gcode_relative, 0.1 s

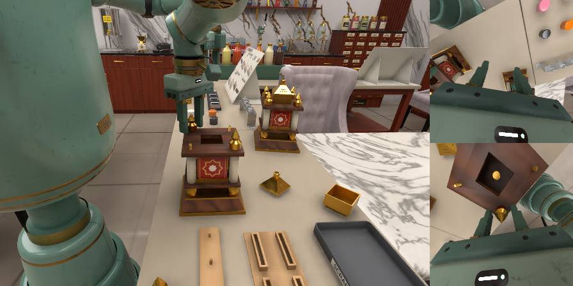R 308 90 173, 0 -1 -100, -68 -73 0, 40. L 364 332 250, 0 0 -100, 57 82 0, 54. Base. Camera 325 -437 386, 7 89 -44, 100 -7 2

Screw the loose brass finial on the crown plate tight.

T1 G91 G1 X0.0 Y0.0 Z0.0 A0.0 B0.0 C6.7 S40.4
